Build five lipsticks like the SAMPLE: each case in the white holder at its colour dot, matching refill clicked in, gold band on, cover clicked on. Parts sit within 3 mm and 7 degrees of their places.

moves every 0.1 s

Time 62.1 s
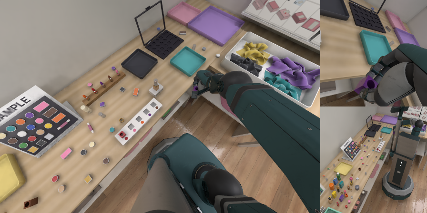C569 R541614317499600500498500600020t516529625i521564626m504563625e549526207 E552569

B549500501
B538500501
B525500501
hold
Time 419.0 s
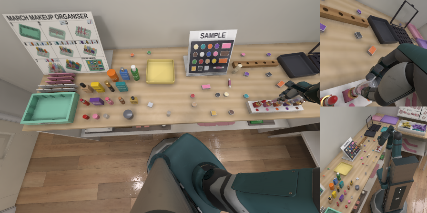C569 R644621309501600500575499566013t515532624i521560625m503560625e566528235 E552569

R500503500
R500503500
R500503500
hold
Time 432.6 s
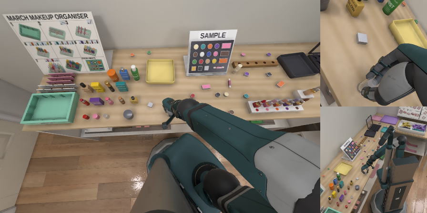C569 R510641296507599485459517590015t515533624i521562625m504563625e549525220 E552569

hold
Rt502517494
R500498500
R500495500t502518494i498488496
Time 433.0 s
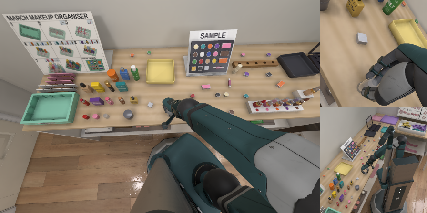C569 R510640296507599485459517590014t515533624i522562625m504562625e549525220 E552569

R500490501m501493497
R500486501i499487495
R501483502500501500500t503519494
R501480503i499486495
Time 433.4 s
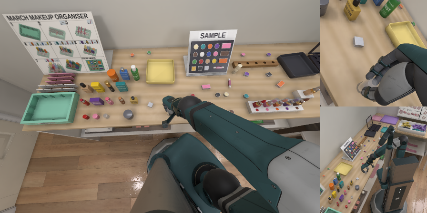C569 R510635296507599485459517590014t515533624i522562625m504562625e550525216 E552569

R502475504500501500500t503520493
R504472505500502500500
R511470509500505500500t503521492
R518472514501507500500i500486495
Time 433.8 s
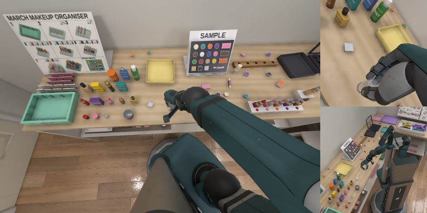C569 R512624299506599485463516591014t515533624i521562625m504562625e553526210 E552569

R528479518502511501500i500485495m500492497
R536485520502513501500
R543491522502515500500
R547495524503515500500
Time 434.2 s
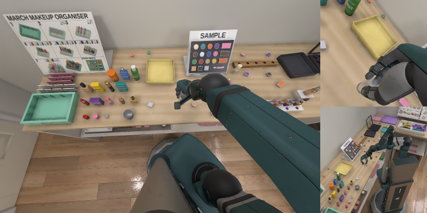C569 R525617307502599487479514597013t515534624i522561625m504562625e551526207 E552569

R550497522503516500500
R552497520503516500500
R554496518502515499500
R557496515502515499500
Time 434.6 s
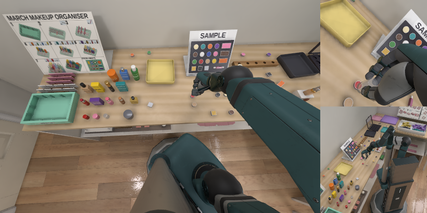C569 R544615315499599490501510599013t515534624i522561625m504562625e548525210 E552569

R557496510502515499500
R556496504502515499500
R556498499501515499500
R557500496501515499500
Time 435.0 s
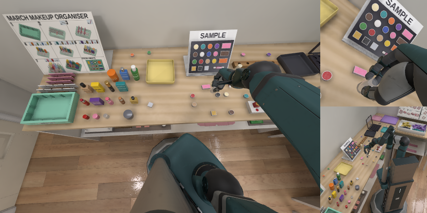C569 R565613318497600492523508597013t515534624i522561625m504562625e547525213 E552569

R557500493501515499500
R556499491500515499500
R556499492500514499500
R557500493500514499500
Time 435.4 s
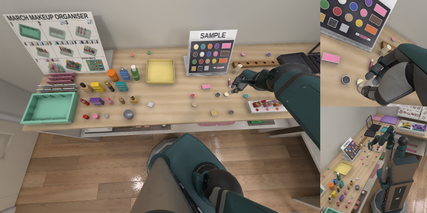C569 R587613316496600493543508590013t516534624i522561625m504562625e547525217 E552569

R556500493500513499500
R555500492500513499500
R552500491500512499500
R548501491500511499500
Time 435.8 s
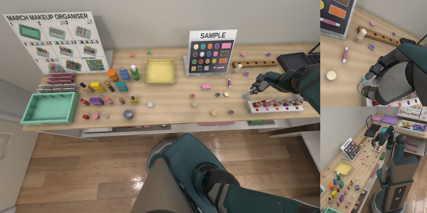C569 R608613313494600494558508581013t516534624i522561625m504562625e550525223 E552569

R544501491500509499500
R541501491500508499500
R536501491500507499500
R530503492500506499500
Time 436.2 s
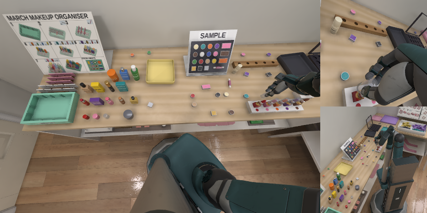C569 R624613310494600495568508573013t516534624i522561625m504562625e555525228 E552569

R523506494500505499500t502520493i498485494m501491496
R517509495500503500500
R510511497
R504510498
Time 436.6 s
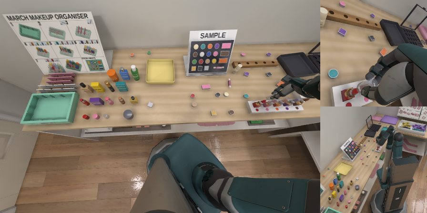C569 R631616309494600495571508570013t515533624i522561625m504562625e559526231 E552569

R501507498
R500504498500500500500
R500503499
R500501500
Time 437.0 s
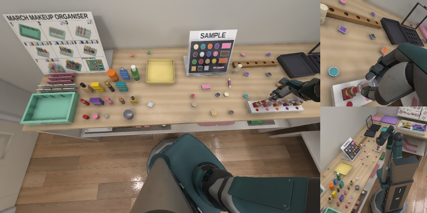C569 R631618308494600495571508570013t515533624i522561625m504562625e560526232 E552569

hold
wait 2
R499501500
R499502500
R499502500
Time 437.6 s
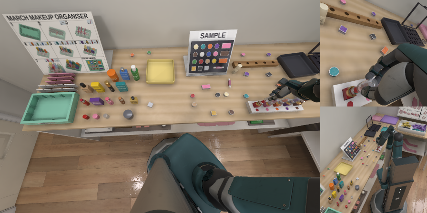C569 R631619308494600495571508570013t515533624i522561625m504562625e560526232 E552569

R499502500
R499502500
R500502500
R500503500
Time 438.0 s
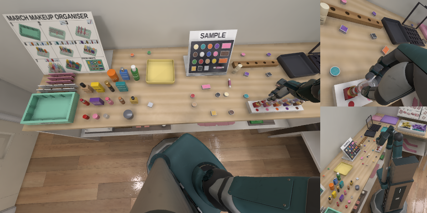C569 R631620308494600495571508570013t515533624i522561625m504562625e560526232 E552569

R499503500
R499504500
R500504500
R501503500
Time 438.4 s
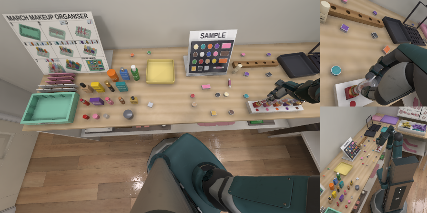C569 R630621308494600495571508570013t515533624i522561625m504562625e560526232 E552569

R501502500
R501503499
R500503500
R500503500
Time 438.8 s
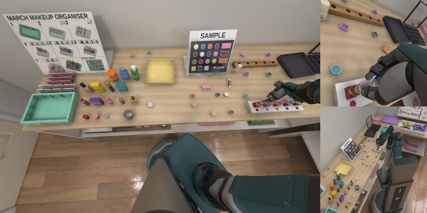C569 R631623308494600495571508570013t515533624i522561625m504562625e561527233 E552569

hold
R500501500
hold
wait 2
R499501500
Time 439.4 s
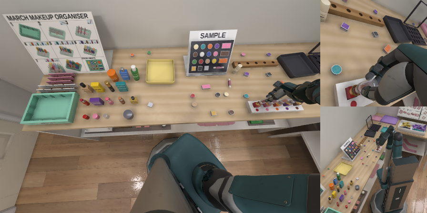C569 R631623308494600495571508570013t515533624i522561625m504562625e561527233 E552569

R499502499
hold
R500501500
R500502501
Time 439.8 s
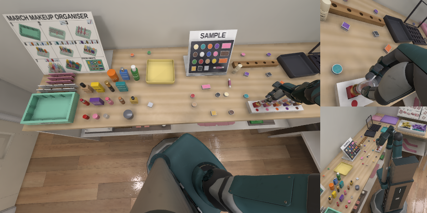C569 R631624308494600495571508570013t515533624i522561625m504562625e561527233 E552569

R500503501
R500503500
R500503500
R500504500
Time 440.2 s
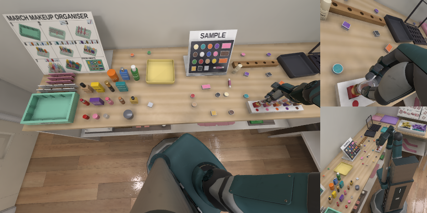C569 R631625308494600495571508570013t515533624i522561625m504562625e561527234 E552569

R500504500
R499503500
R499503499
R500504499
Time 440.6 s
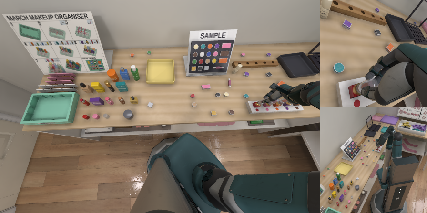C569 R630627308494600495571508570013t515533624i522561625m504562625e562527234 E552569

R500504500
R500503501
R500503501
R500503500
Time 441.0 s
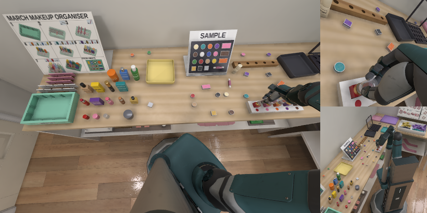C569 R630628308494600495571508570013t515533624i522561625m504562625e563527235 E552569

R500504500
R500505500
hold
R500500500
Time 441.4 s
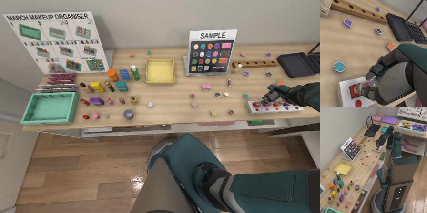C569 R631628308494600495571507570013t515533624i522560625m504562624e563527235 E552569

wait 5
R500500500
R500499500
R500498500
R500497500
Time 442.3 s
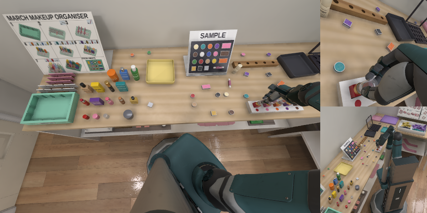C569 R630628308494600495571508570013t515533624i522560625m504562625e562527235 E552569

hold
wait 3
Rt503520493i498486495m501491496
R501501500
R501502500
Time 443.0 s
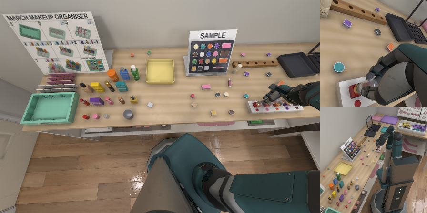C569 R631628308494600495571508570013t516533624i521561625m504562625e562527235 E552569

R500502500
R499502499
R499502499
hold
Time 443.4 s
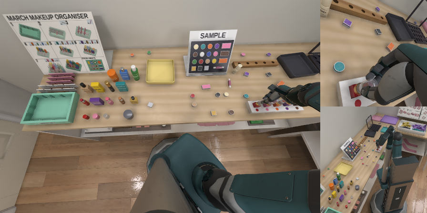C569 R631628308494600495571507570013t516533624i521561625m505562624e563527235 E552569

R500503500
hold
R500500500
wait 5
Rt501516495i499489496m500493497
Rt500505499i500496499m500498499
Rt500499500i500501500m500501500
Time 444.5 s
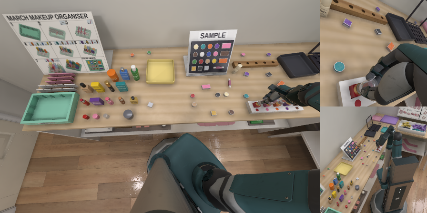C569 R631628308494600495571508570014t516532624i521561625m504562624e563527235 E552569

Rt500497500i500503500m500504500
Rt500495500i500505500m500505500
Rt500490499i500510500m500511500
Rt500492500m500507501
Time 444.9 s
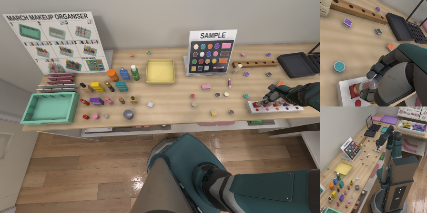C569 R631628308494600495571508570026t516527624i521567625m504568625e563527235 E552569

Ri500505500
hold
hold
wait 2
R500496500
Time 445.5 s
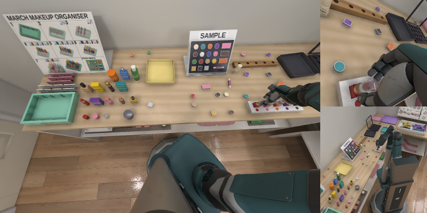C569 R631628308494600495571508570036t515521624i521572625m504572625e563527235 E552569

R500492500
R500487500
R500484500
R498480500500499500500
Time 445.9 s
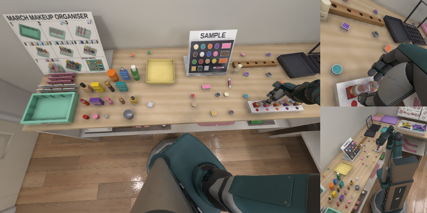C569 R631623308494600495571508570036t515521624i521572625m504572625e561527233 E552569

R494478502500498499500
R484482509501495499500
R474489518501493499500
R468494525501491499500
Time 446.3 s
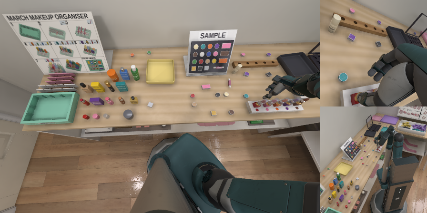C569 R623616313496600496565506575036t515521624i521572625m504572625e557526230 E552569

R465495528501489499500
R462496530502489499500
R460497530502489499500
R461498528502489499500
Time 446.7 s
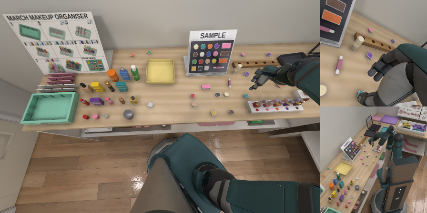C569 R608615325499600497552503585036t515521624i521572625m504572625e555526230 E552569

R465498525502490499500
R470499523502492500500
R475500520501494500500
R479500517501495500500
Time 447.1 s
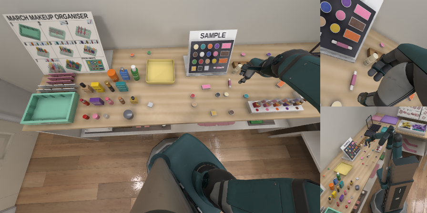C569 R597614333500600499543501590036t515521624i521572625m504572625e554526233 E552569

R482500514501495500500
R486499510501496500500
R490499507501498500500
R494499504501499500500
